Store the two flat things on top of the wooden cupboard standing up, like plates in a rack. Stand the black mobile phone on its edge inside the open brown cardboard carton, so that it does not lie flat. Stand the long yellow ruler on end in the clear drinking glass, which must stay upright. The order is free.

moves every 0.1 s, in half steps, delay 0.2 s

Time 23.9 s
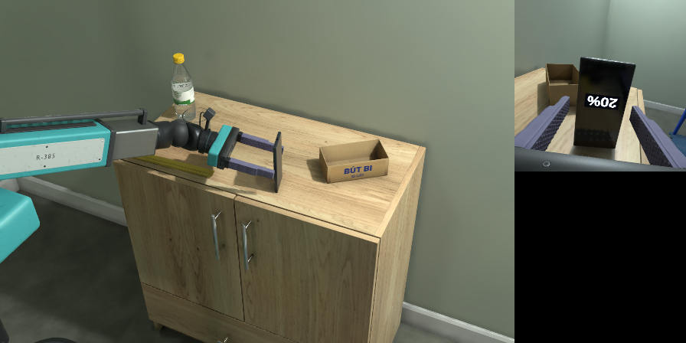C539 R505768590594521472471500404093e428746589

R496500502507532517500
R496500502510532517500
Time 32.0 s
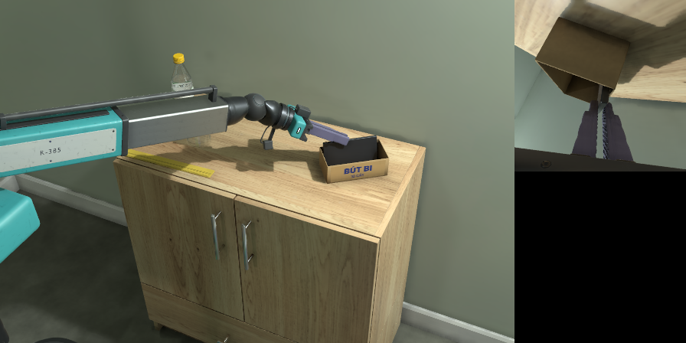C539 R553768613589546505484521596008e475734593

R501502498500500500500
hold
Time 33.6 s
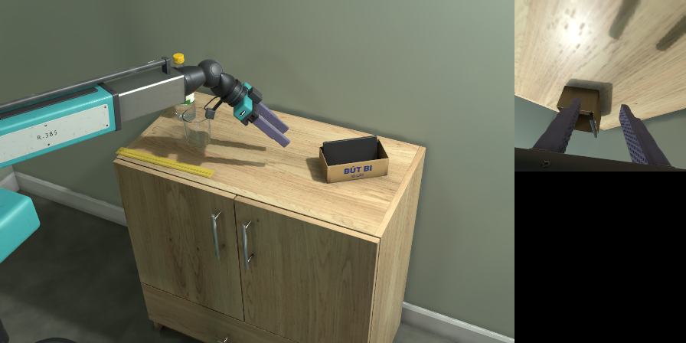C539 R509765613567574495501507600060e450713597

R383514501510518534500
R384514503511520533500
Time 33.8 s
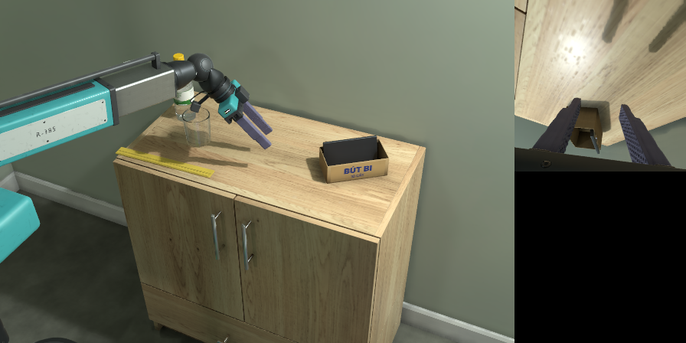C539 R493767614556583493508503600060e442708599

R384514503509520531500
R384514503508518533500
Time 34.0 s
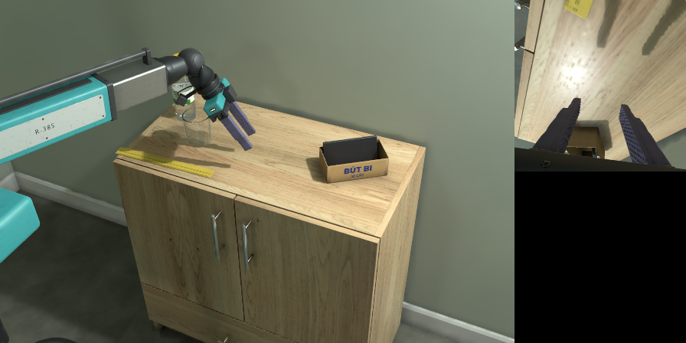C539 R484767614548587493513501599060e439707599

R383512504510518534500
R383512504511520533500
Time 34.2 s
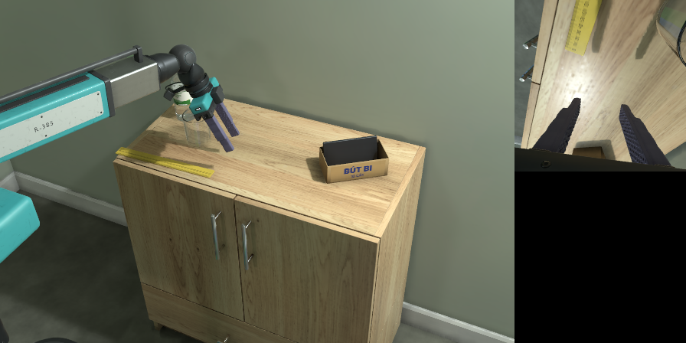C539 R469769615535593493522499598060e433704599

R382512503509520531500
R383512504509518531500
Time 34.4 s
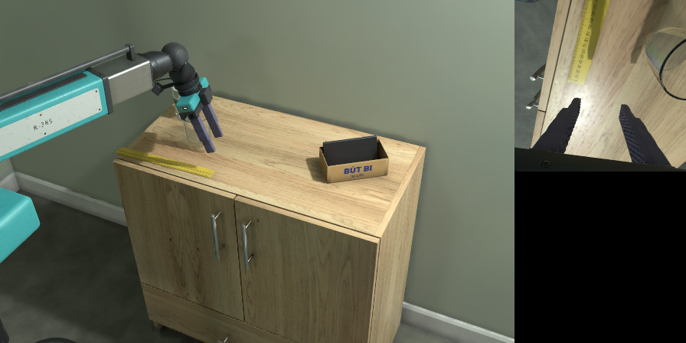C539 R459770615526596494527498596060e431703598

R392510503508516530500
R407508502507514525500
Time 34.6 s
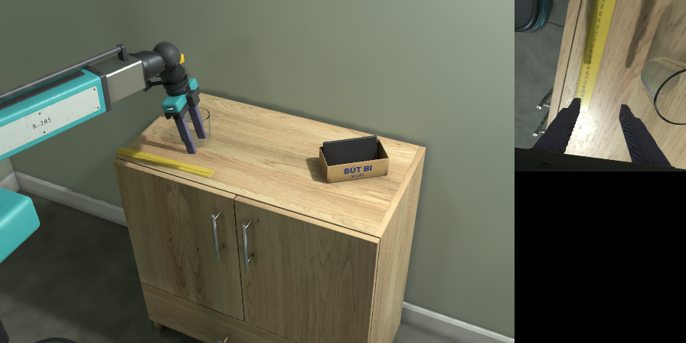C539 R447771616516599496533498594060e426702597

R434506502504510518500
R470504500
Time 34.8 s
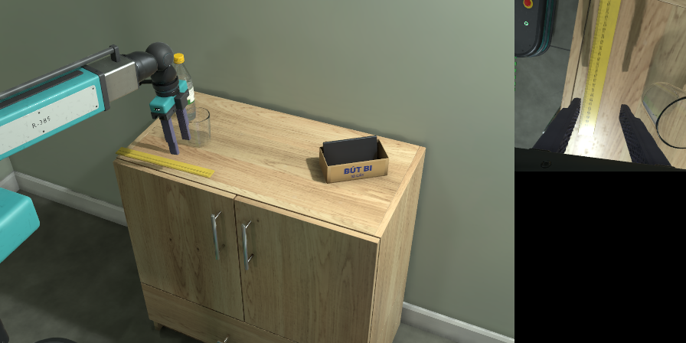C539 R436771616506600498539499592060e422702596

hold
hold
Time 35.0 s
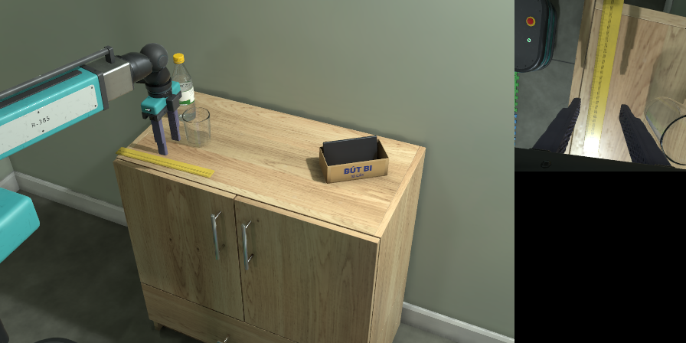C539 R430772617501600500541500591060e419702595

R501502498
R501502498502500501500
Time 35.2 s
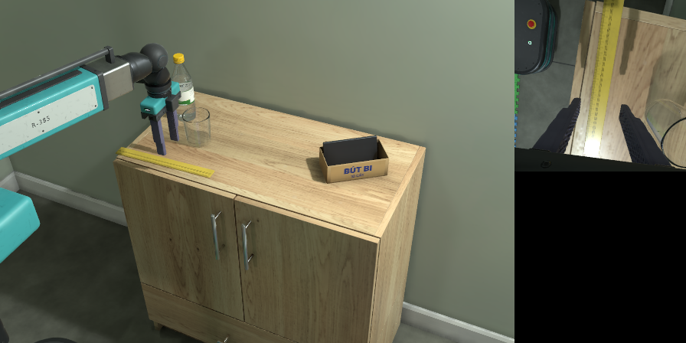C539 R429772617500600500541500591060e419702595

R493518503
R480542508
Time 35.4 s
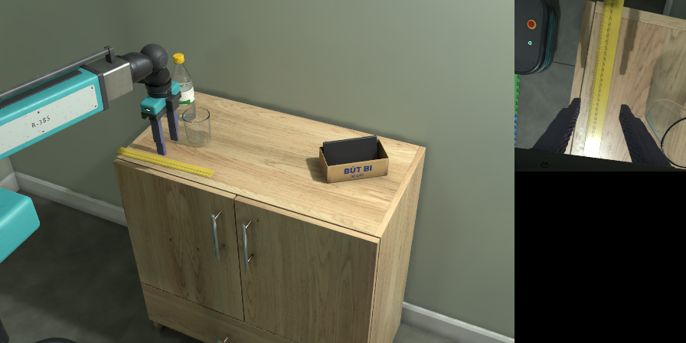C539 R429772617500600500541500591060e419702595

R470560510
R477562508
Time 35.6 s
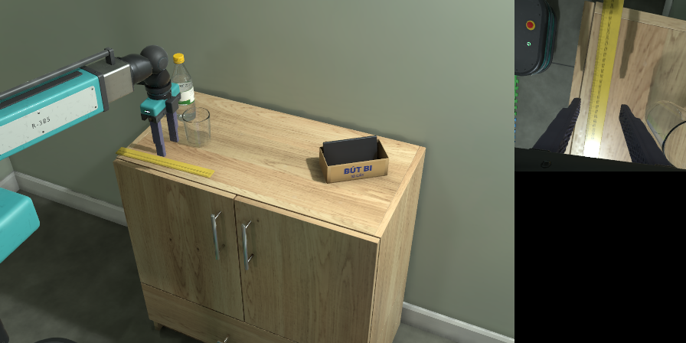C539 R427776618500600500542500591060e417705596

R486550505
R494536501
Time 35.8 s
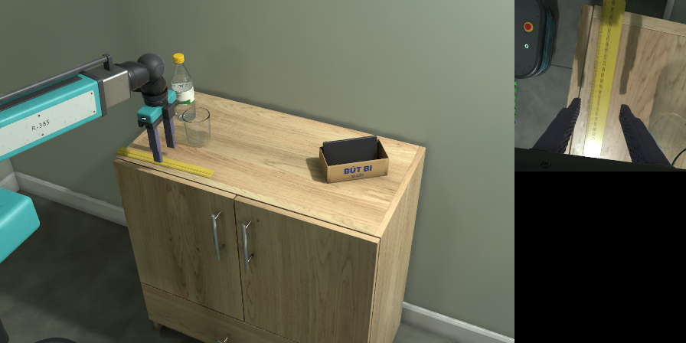C539 R425781619500600500541500591060e416708596

R498520499
R501510498
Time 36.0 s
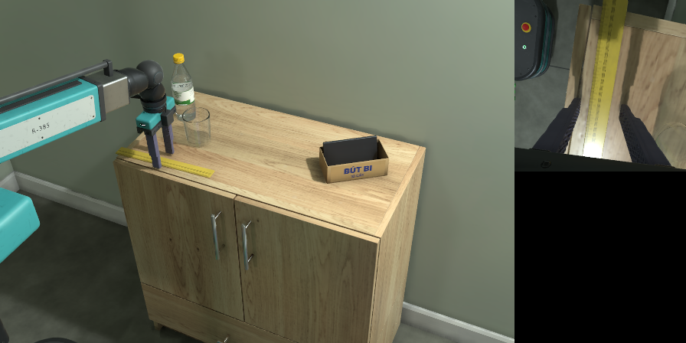C539 R424785619500600500541500591060e414712597

hold
R501504498500500500460
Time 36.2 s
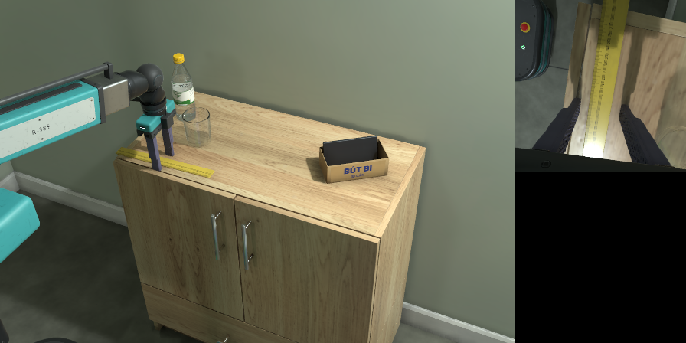C539 R424787619500600500541500591060e414714597

R501504498500500500460
R501504498500500500460
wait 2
